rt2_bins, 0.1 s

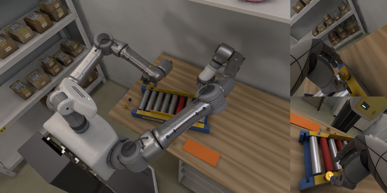R 666 -265 156, 0 0 -100, -94 34 0, 36, tips 14 24 134, 25 77 135, 7 76 135, -11 43 71. L 565 50 111, 0 0 -100, 12 -99 0, 44, tips 14 -20 135, 25 -80 136, 6 -81 136, -11 -44 72. Base. Camera -41 -505 1103, 41 43 -80, 59 -80 -12

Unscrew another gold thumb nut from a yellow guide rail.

0 128 128 128 128 128 128 166 128 128 128 128 128 128 128 128 128 128 128 128 128 128 128 128 128 128 146 128 128 128 128 128 128 128 128 128 128 128 128 128 128 128
